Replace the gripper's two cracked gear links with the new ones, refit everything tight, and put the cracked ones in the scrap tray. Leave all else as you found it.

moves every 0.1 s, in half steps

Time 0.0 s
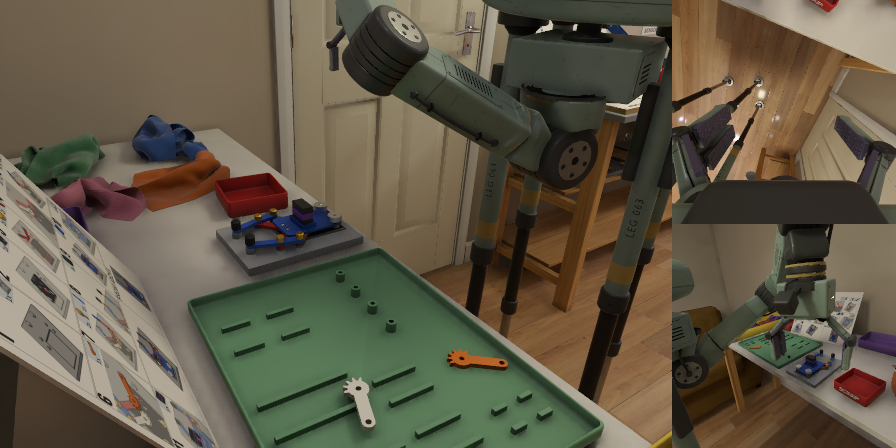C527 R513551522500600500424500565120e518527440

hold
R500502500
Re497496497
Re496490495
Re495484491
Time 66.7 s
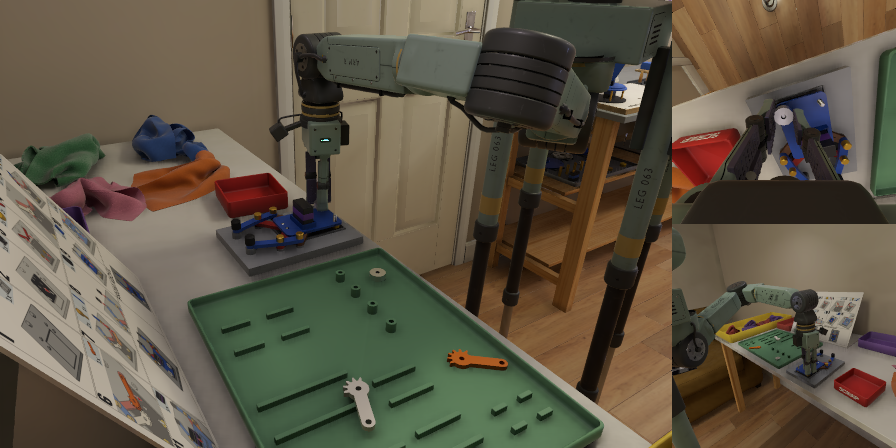C527 R495594463499600501532501405022e549527390

R506502498499384498500e500498500
R506502498500382497500e499506498
R506502498500382497500
R504500499500384497500e505476509
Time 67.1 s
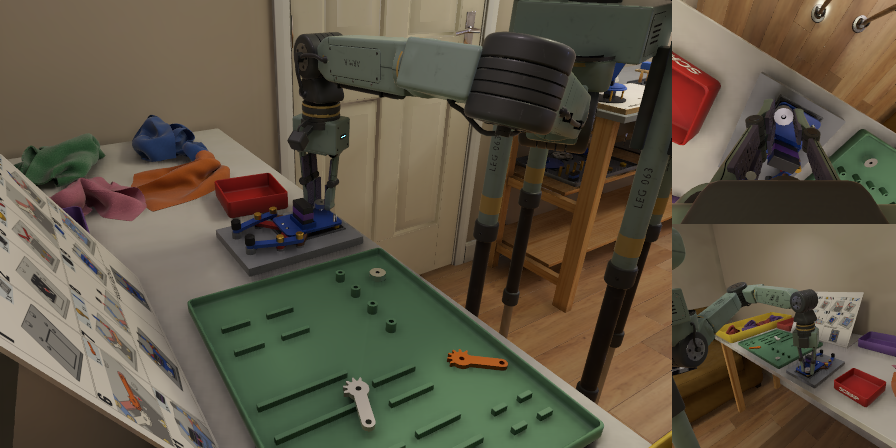C527 R495594462499600501592501460022e550527390

R504500499499384498500
R504500499499390498500e500492503
R504500499499430498500e495512497
R503502500499472498500
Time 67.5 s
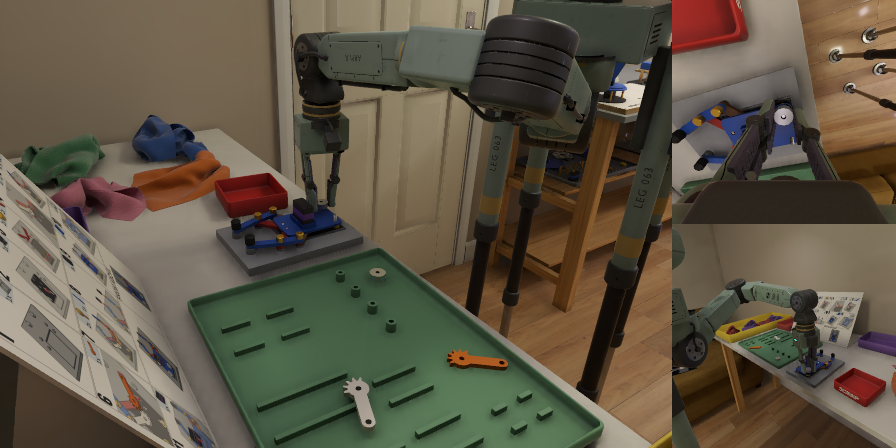C527 R495593462500600500596500529022e550525391

hold
R504502499500500500500
hold
hold
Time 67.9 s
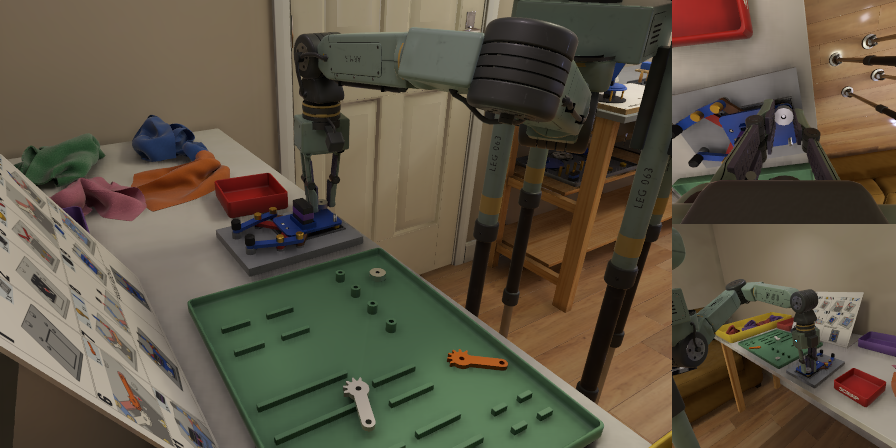C527 R495594462500600500595500532022e550525390

R500500500500500500500
hold
hold
hold
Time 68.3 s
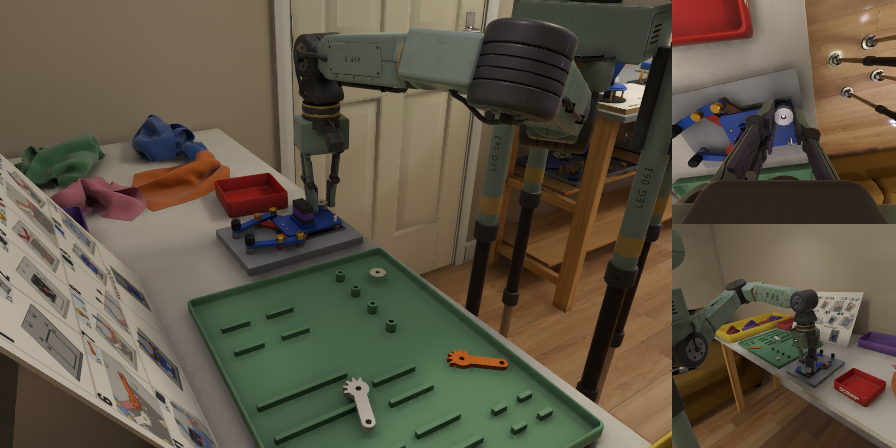C527 R495594462500600500595500532022e550525391

R502500499499548498515
R502500499499596498511
R502500499500618500500
R500500500501616502500e492542491
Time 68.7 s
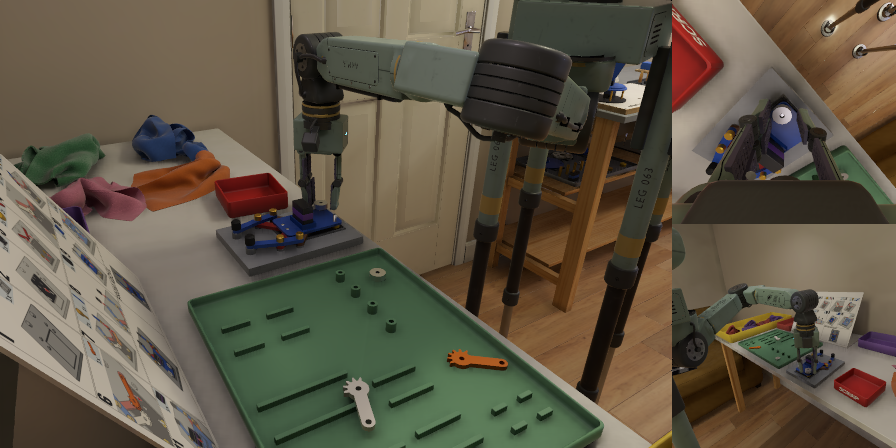C527 R495594462500600500595500469033e549530389

R500502500500614500500
R500502500500614500500
R500500500500616500500
R500500500500618500500e490534498
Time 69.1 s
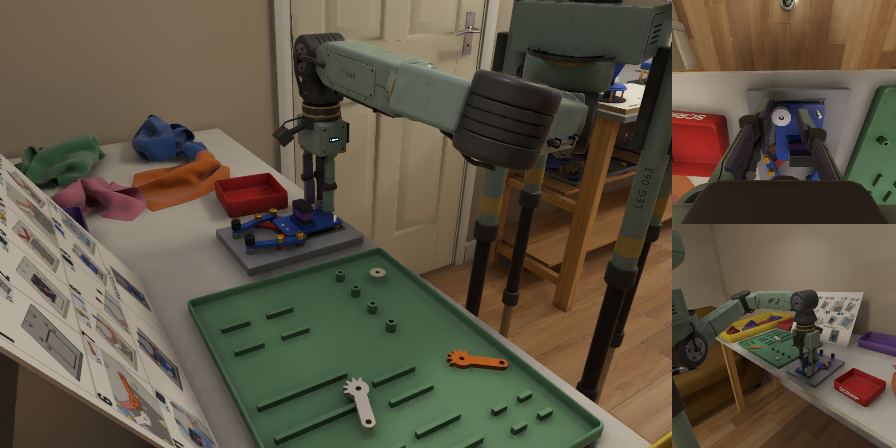C527 R495594462500600500542500409033e547537388

R497500500500616500500
R497502500500618500500
R500502500500616500500
R500500500500616500500e493532498
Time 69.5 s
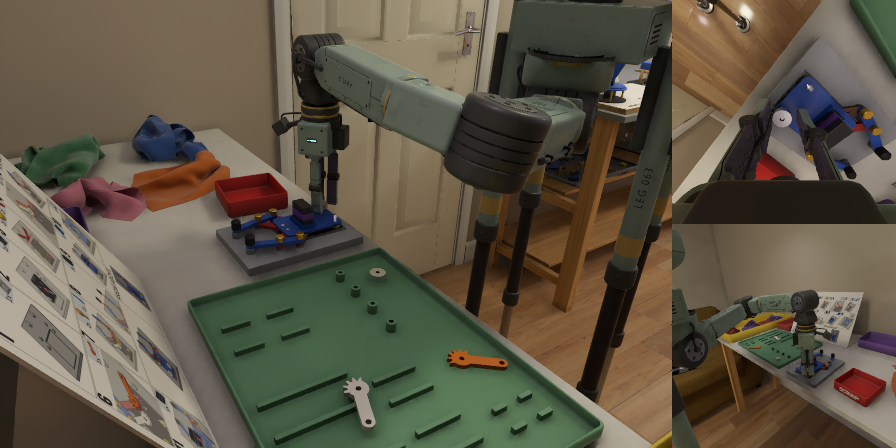C527 R495594462500600500459500409033e545543388

R500500500500614500500
R500500500500614500500e500498500
R500500503500614500500e501484502
R500498500501616502500
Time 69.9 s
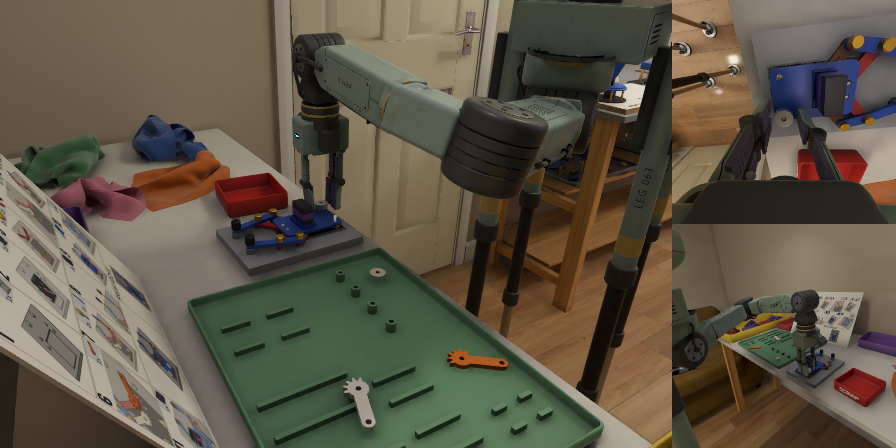C527 R495594462500600500405500468033e545545388

R500500500500616500500
R500500500500616500500e501488502
R500500503500616500500
R501500502500616500500
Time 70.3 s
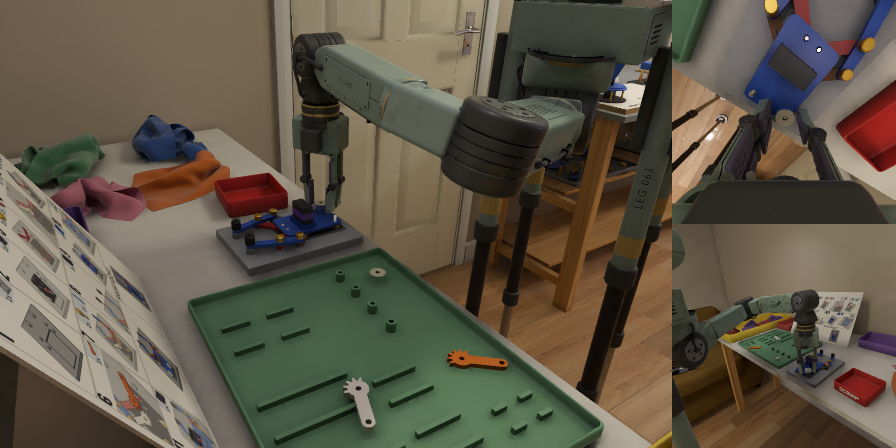C527 R495594462500600500413500549033e545545388

R501502502500616500500e496514501
R500502500500616500500e503488500
R500500500500618500500
R500500500500616500500
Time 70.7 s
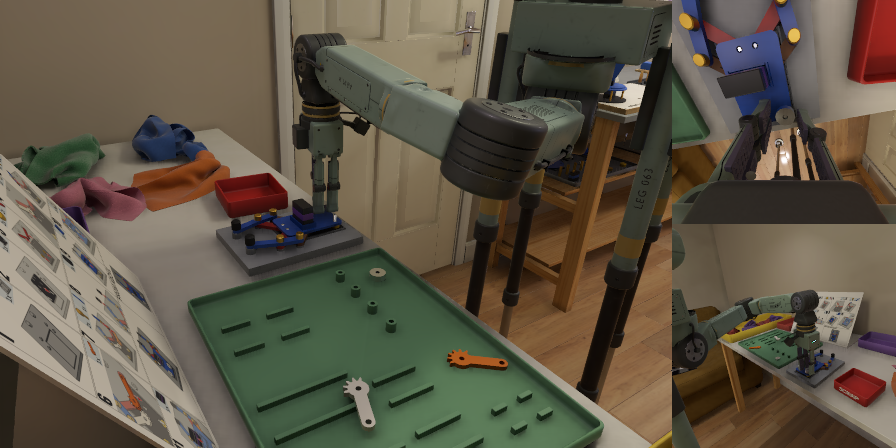C527 R495594462500600500477500597033e544545388

R500502500500616500500e500500500
R500502500500604500485e504484499
R500500500500524500500
R500500500500438500500
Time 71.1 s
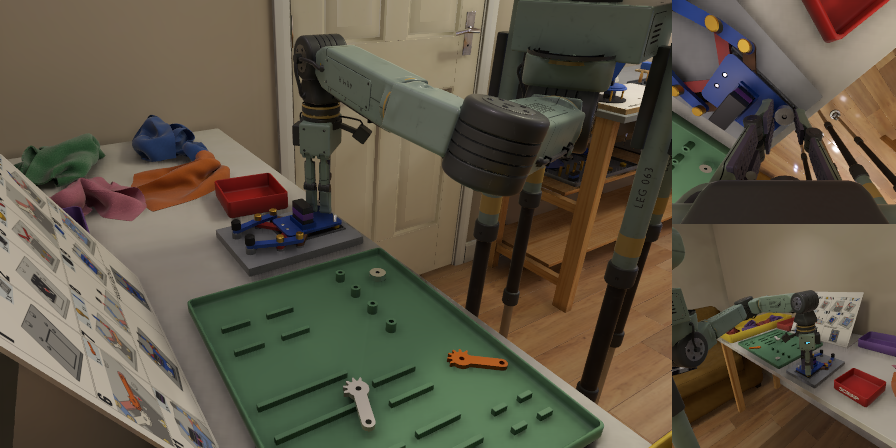C527 R495594463500600500518500598024e545544388

R500500500500392500500
R500498497500384500500
R500498497500382500500
R500500497500382500492
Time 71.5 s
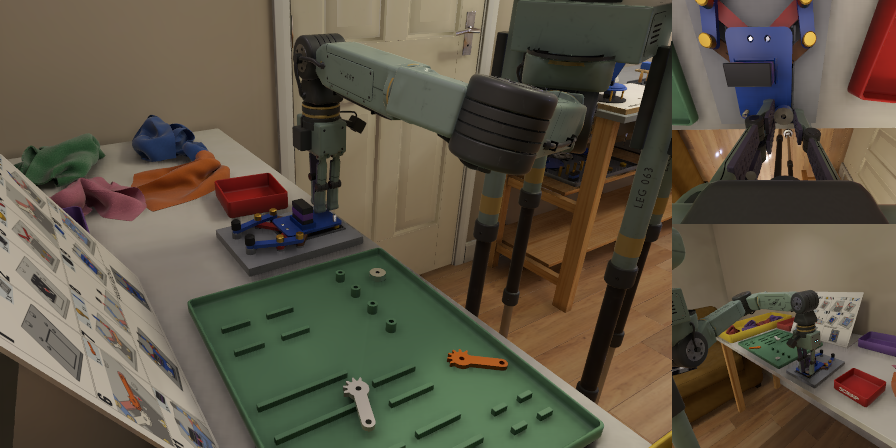C527 R495594463500600501441499581023e546538388

R500500497499382498500
R500498497499382498500
R502498496499380498500
R502498496499382498500
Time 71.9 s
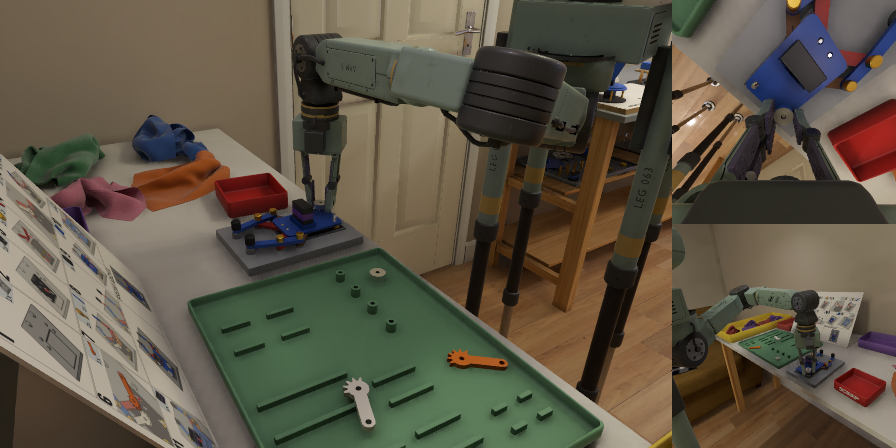C527 R495594463500600501400499510023e548531389

R503500497499382498500
R505500496499382498500e504490502
R505500496499382498500
R505500496499380498500e499512496
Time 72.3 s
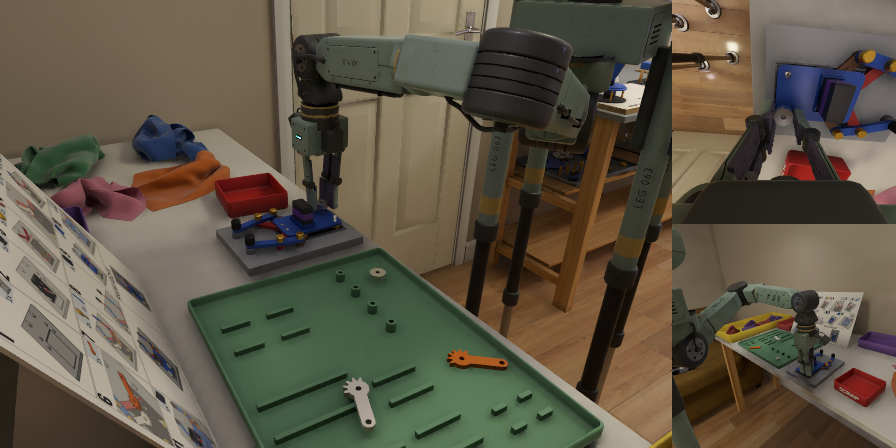C527 R495594463500600500426500433022e549527390

R504500499499380498500
R504500499499384498504e501494502
R506500500500384500500e500502500
R506500500500384500500
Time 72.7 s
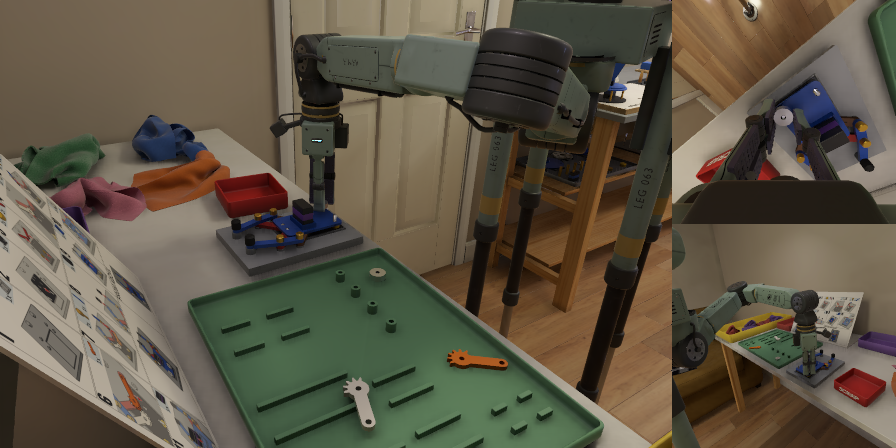C527 R495594463499600500499500400022e549527390

R504500499502380499500e499508498
R504498499500380497500e499506498
R503498500500384497500e500498500
R503498500499384498500e498498501
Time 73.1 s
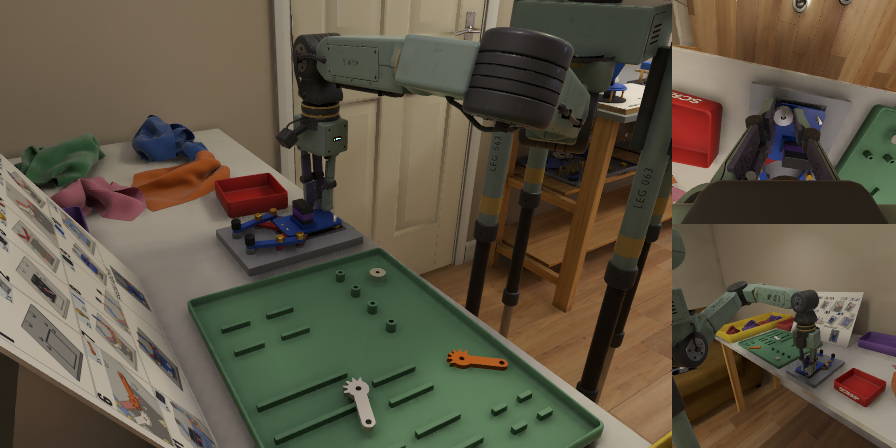C527 R495594463500600500575500433022e549527390

R503498500500382500500
R503498500500384500500e502500499
R501498502500382500500e499502498
R501500502502390499500
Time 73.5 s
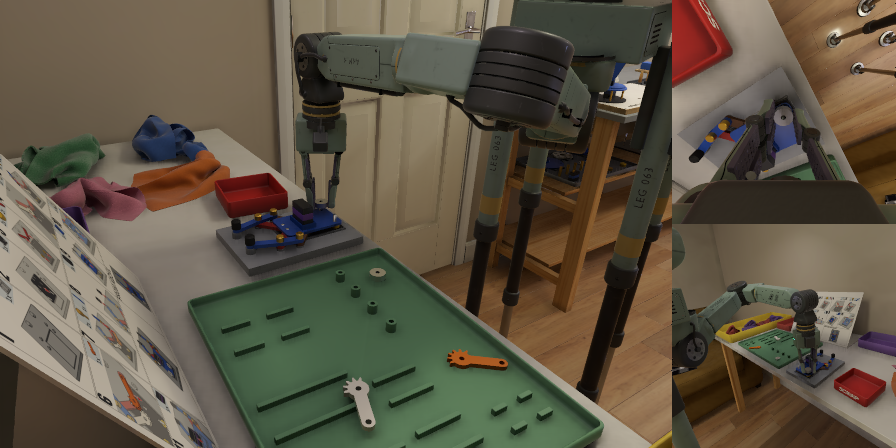C527 R495594463500600500600500510022e549527390

R500494500500428500500
R499488498500472500500
R497488500
R500492500
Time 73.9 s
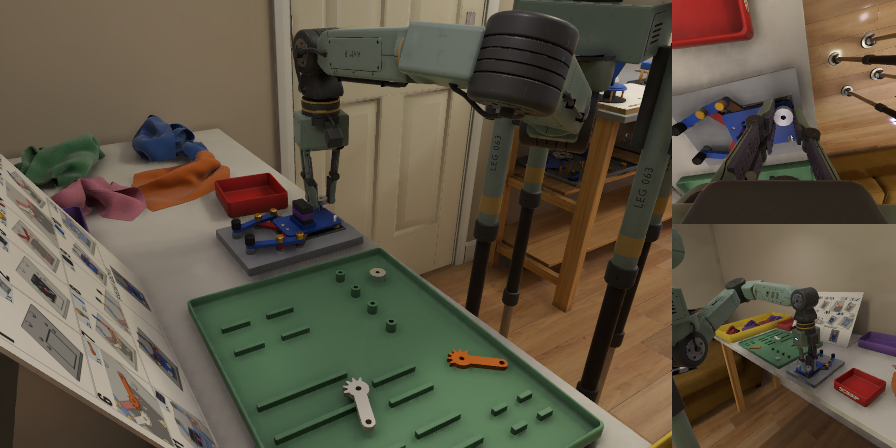C527 R495592463500600500595500531022e550523391

R500494500500500500500
hold
hold
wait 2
R502494499
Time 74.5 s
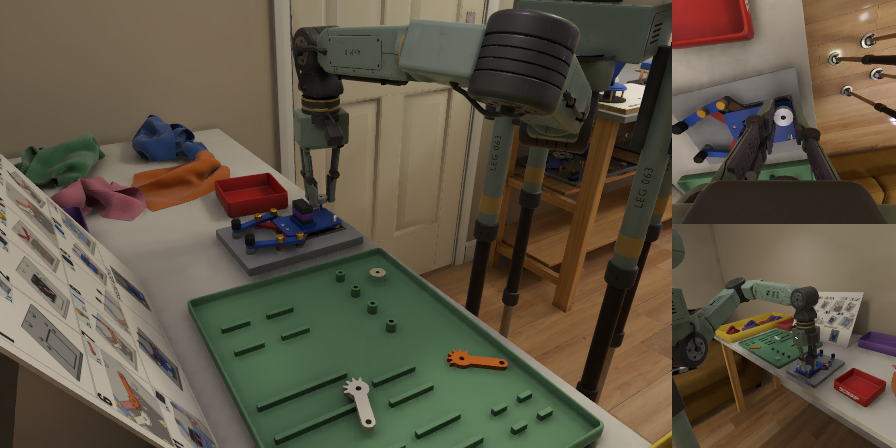C527 R495591463500600500595500531022e550523391

R502486496
R500472482
R497462463
R494460439e540502479
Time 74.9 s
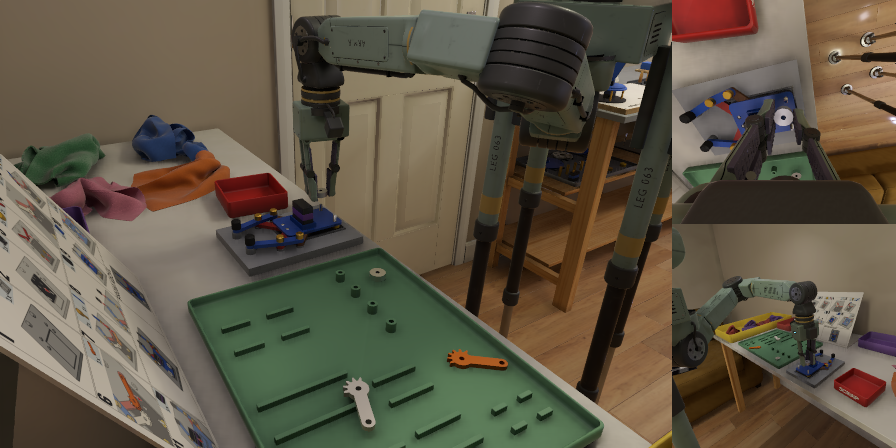C527 R495586459500600500595500531022e554521390

R493466419
R492482403
R493498397
R494516399
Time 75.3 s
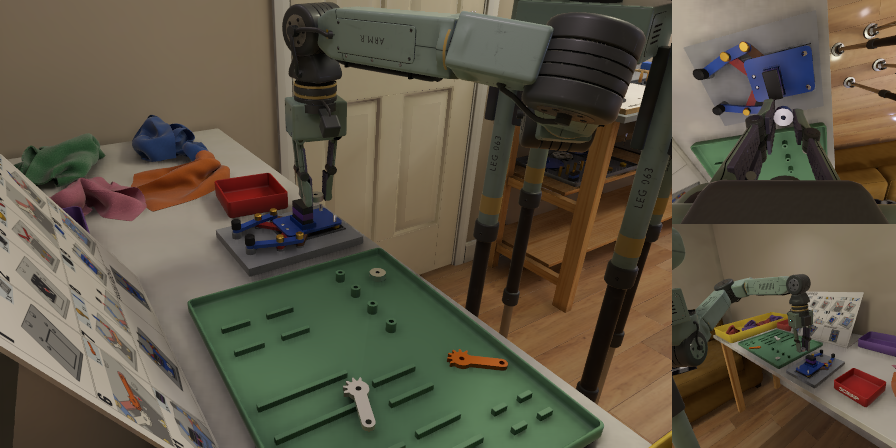C527 R493582440500600501595500531022e564524384

R496530395
R497542399
R498550403e534540478
R497556415
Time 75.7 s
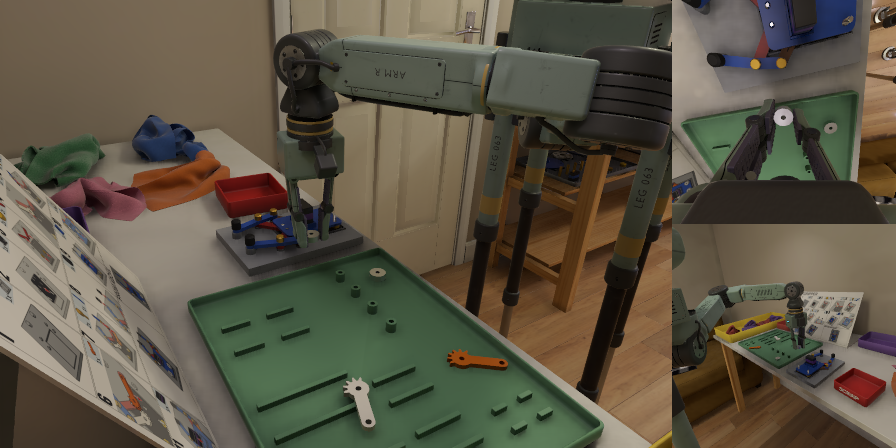C527 R492590419500600501595499531022e573531379

R498558430
R498550452
R499538472
R501522489
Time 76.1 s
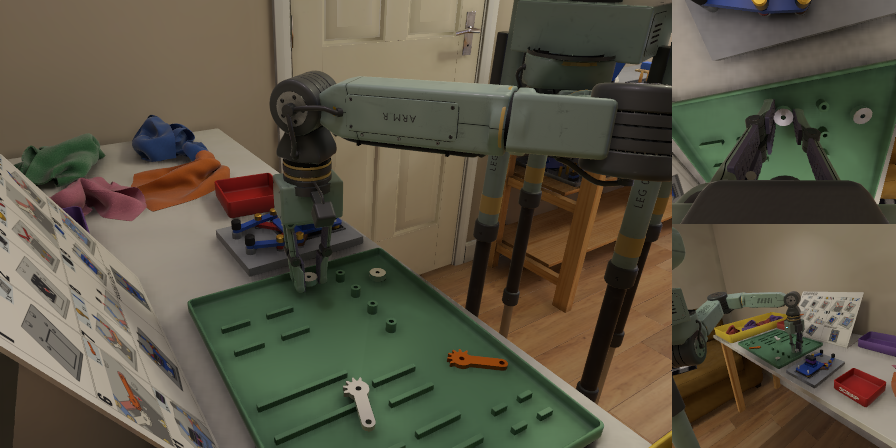C527 R492600408500600501595500531022e577537376

R502510496500500500515
R500502500500500500512
R500500500
hold
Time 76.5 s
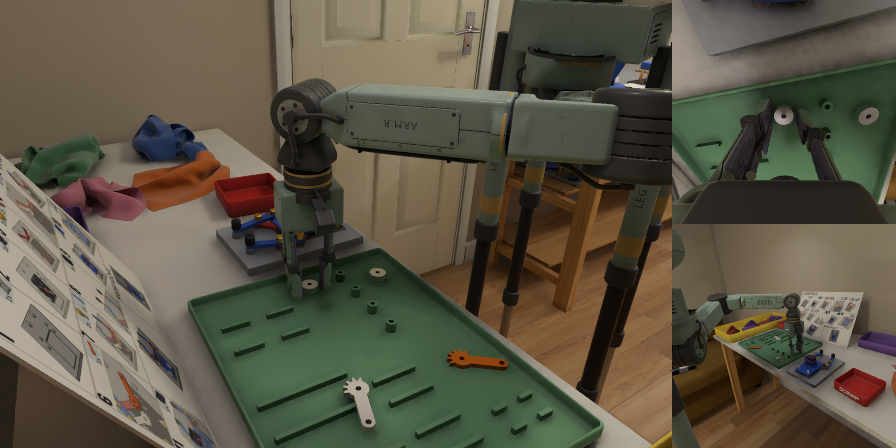C527 R492601408500600500595500531034e577537376

hold
hold
R500494500
R498484501500502500500
R498462507500516500500
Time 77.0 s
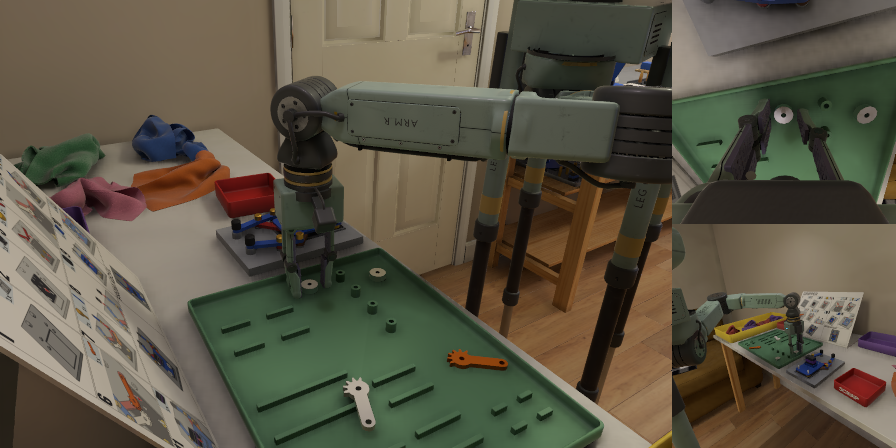C527 R492600408500600500595500531034e577537376

R496442517500534500504
R495430534500562500500
R494430548500588500500e470488511
R495442555500602500500e465500509
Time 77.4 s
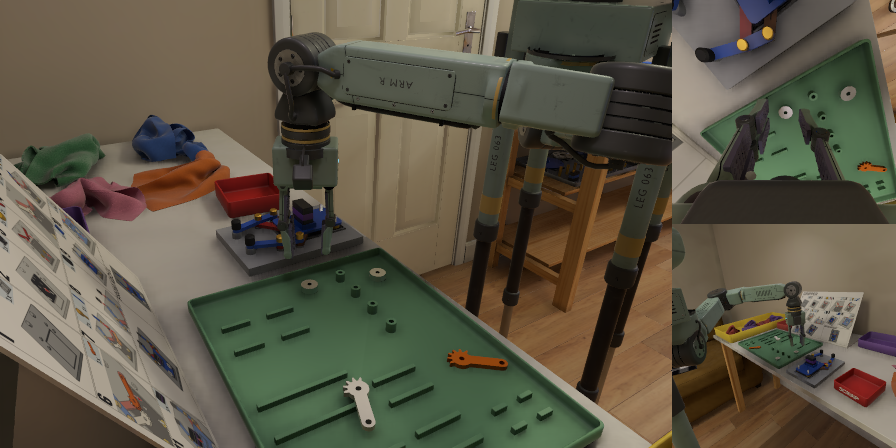C527 R491587414500600500599500490038e574533378

R495456555500608500500
R496476554500608500500
R496490554500608500500
R494498553500608500503e467502511
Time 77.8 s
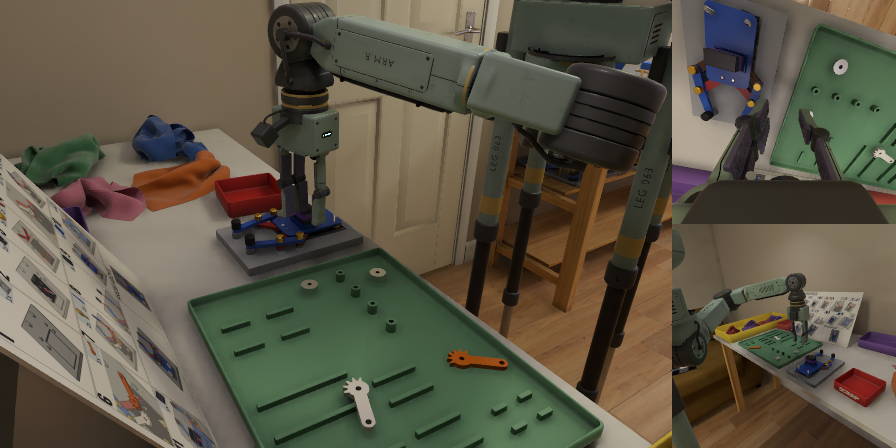C527 R490580425500600500564500423038e567535379

R495500555500610500500e465494515
R496498554500610500497e467498513
R495498552500608500500e462512512
R492500549500608500500e468496515
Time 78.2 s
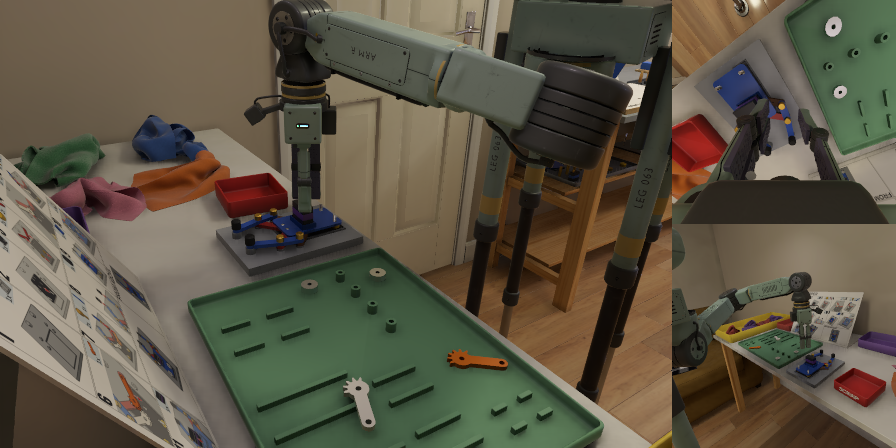C527 R489580436500600500491499400036e560535382

R492504552502608499500e466494516
R494508551500606500500
R493512546500596500500
R495518534500570500500
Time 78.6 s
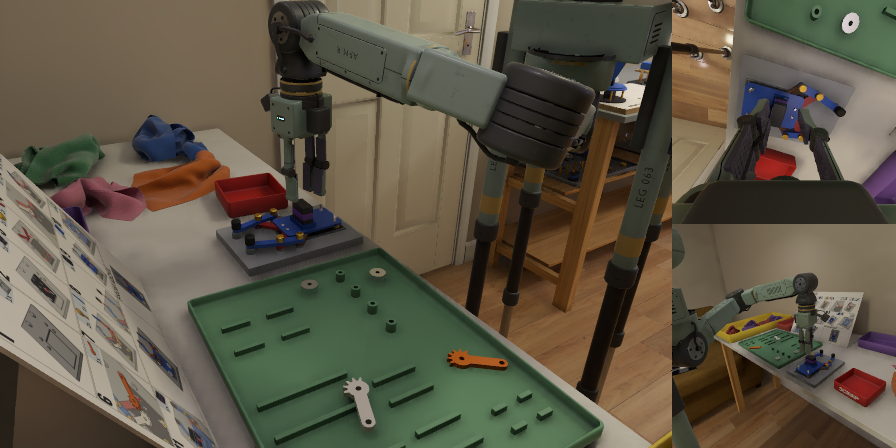C527 R488582447500600499425500433036e552536385

R496518520500542500500
R499516508
R501510502
R502504499500500500500
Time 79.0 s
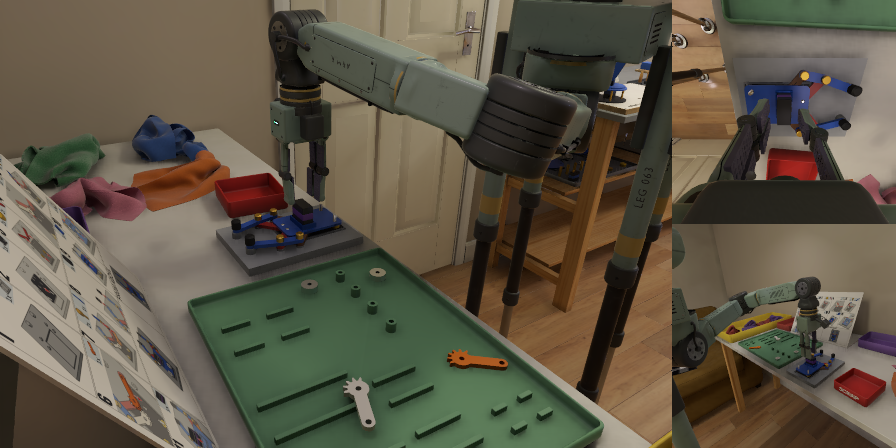C527 R488585449500600499414500448036e550538386

hold
hold
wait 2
R500510500
R498520501
